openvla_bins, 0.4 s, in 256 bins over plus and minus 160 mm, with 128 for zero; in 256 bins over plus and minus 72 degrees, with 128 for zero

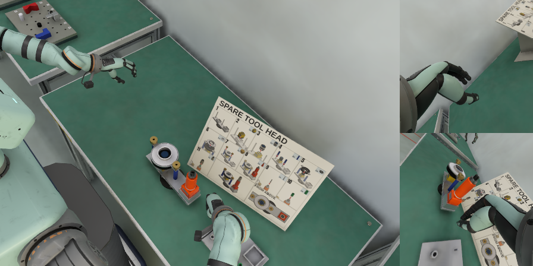R 27 237 982, -15 48 86, -11 -88 47, 0, tips 13 31 104, 14 45 105, 5 38 53. L -257 -199 1146, 34 42 84, -83 56 6, 34, tips 13 -16 105, 20 -62 106, 5 -62 105. Base. Camera 1080, 10 -55 -83

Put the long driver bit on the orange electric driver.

109 60 104 127 128 129 0 128 128 128 128 128 128 128 128 128 128 128 128 128 128 128 106 128 128 128 128 128 128 128 128 128 128 128 128
